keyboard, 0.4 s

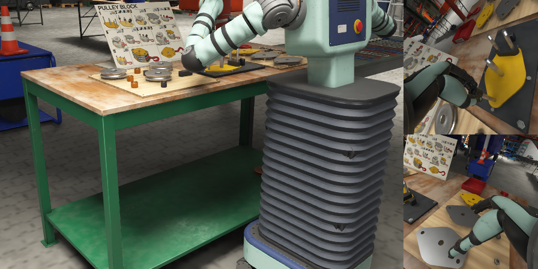R 447 221 2039, -38 85 -36, -69 0 72, 81, tips 13 -10 103, 18 89 104, 3 90 105. L 38 289 1778, 0 100 1, 12 1 -99, 16, tips 12 -24 104, 18 -52 105, 4 -53 105. Base. Camera 1248, 0 35 94, 100 -1 0

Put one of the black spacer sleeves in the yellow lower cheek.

L> f5 w1 x15
